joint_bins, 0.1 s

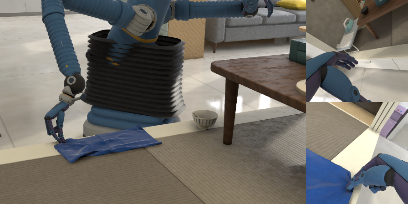R joints 84 129 -105 99 55 -45 140, 108 -1057 16, 25 -19 -95, -68 -73 -3, 0, tips 16 29 144, 15 41 142, 6 35 76, -9 34 61. L joints 121 21 -58 113 62 -116 76, 703 -28 426, 0 0 -100, -100 0 0, 116, tips 15 27 139, 23 -111 142, 6 -111 142, -10 -112 137. Torso joints 9. Camera 992 -2520 749, -31 90 -32, 94 33 2

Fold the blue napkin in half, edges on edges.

128 128 128 127 129 129 127 1 128 128 128 128 128 128 127 128 127 128 128 128 128 128 128 128 128 128 128 255 128 128 128 128 128 128 128 128 128 128 128 128 128
